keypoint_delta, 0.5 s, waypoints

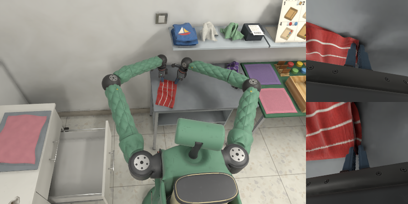R 233 1373 1268, -30 95 -9, 12 13 98, 9. L 124 1374 1291, 11 99 -6, 13 4 99, 8. Base. Camera 2120, 2 79 61, 100 -3 0

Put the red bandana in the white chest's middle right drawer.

R499474492504503516502499507 L496473490505498508506501519
